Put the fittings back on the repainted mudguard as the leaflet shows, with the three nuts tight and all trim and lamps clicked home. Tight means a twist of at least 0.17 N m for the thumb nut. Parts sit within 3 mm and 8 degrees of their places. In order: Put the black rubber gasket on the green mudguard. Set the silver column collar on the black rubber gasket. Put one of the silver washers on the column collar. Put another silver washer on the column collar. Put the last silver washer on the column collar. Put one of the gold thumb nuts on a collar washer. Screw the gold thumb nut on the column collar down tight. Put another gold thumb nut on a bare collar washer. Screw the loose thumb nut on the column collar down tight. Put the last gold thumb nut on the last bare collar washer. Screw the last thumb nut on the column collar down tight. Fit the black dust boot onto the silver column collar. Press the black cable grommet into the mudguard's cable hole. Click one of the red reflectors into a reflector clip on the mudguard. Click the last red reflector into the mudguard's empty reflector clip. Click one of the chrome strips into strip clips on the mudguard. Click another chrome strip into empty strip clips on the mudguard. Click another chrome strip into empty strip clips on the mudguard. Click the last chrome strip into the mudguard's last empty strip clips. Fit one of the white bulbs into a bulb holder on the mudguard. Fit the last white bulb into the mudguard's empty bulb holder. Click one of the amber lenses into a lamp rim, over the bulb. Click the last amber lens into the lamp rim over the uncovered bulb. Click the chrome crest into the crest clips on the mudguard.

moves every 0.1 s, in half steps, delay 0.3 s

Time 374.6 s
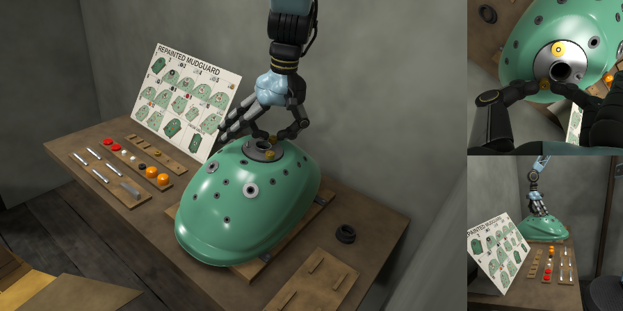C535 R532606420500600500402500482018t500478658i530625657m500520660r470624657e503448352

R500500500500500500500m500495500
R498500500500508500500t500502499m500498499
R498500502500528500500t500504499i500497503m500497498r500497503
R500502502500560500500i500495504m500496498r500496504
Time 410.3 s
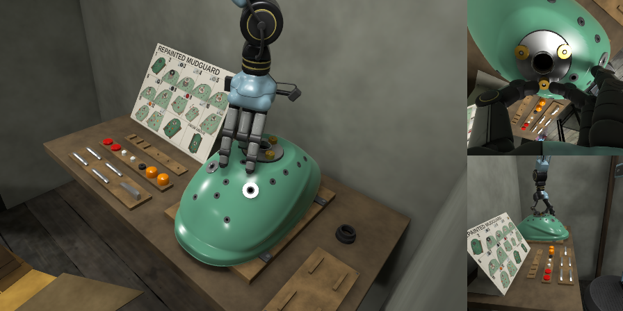C535 R517605415500600500481500402016t500477658i530594676m500517660r470595676e452440409

R502500502500394500500t500502500i500515492r500516490
R502500500500392500500i500516490r500515490
R502500500500394500500i500516489r500515490
R500500502500394502500i500513490r500512491
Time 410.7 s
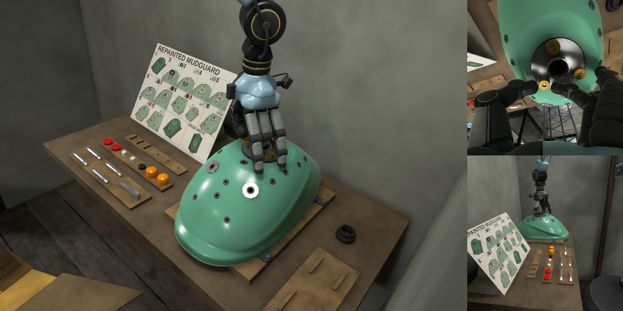C535 R517605415500600500556500417021t500476658i530602673m500520660r470603673e459437401

R498500502500394502500
R500500500500394502500i500505496r500504496
R500500500500394500500i500503498r500503497
R500498502502394500500i500502498
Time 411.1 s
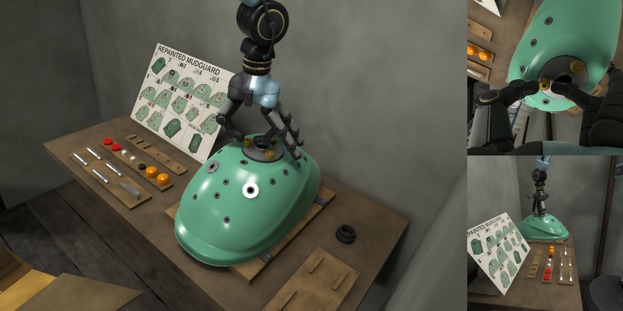C535 R517605415500600500599500485020t500477658i530620661m500520660r470620661e468434393

R498498500500394502500
R498498500500394502500
R498500500500394500500i500501499r500501500
R498500500500394500500
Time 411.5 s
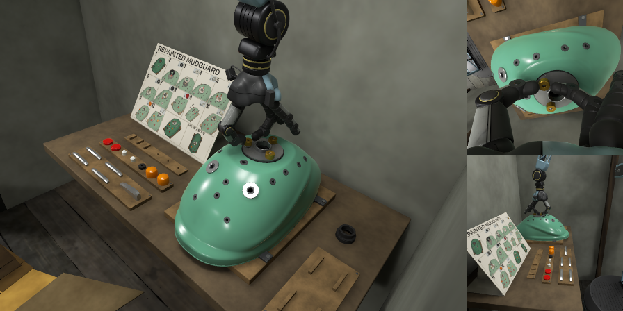C535 R517605415500600500578500562020t500477658i530624658m500520660r470624658e475433384

R498500500500394500500
R500500498500394502500
R498500498500394502500
R500500500500394500500
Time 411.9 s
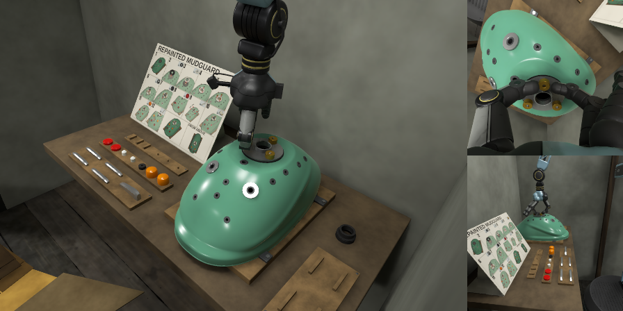C535 R517605416500600500507500600020t500477658i530624657m500520660r470625657e482433375

R498502500500394500500
R498502498500394500500
R500500498502396502500
R500500500500398502500
